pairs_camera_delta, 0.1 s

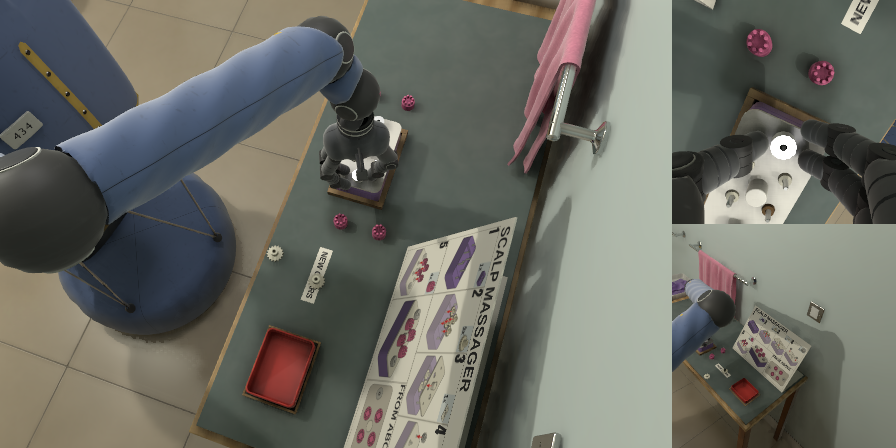R 41 -94 1143, 5 38 92, -100 7 3, 28, tips 0 -26 176, 15 24 178, -15 24 178. Camera 1114, -5 -37 -93

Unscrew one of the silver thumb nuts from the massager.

position x=+1 y=+0 z=+0 rotation rx=+1.0 ry=+8.5 rz=+21.6 grip=-1 thumb thumb_x=+0 thumb_y=+0 thumb_z=+0 index index_x=+0 index_y=+0 index_z=+0 middle middle_x=+0 middle_y=+0 middle_z=+0
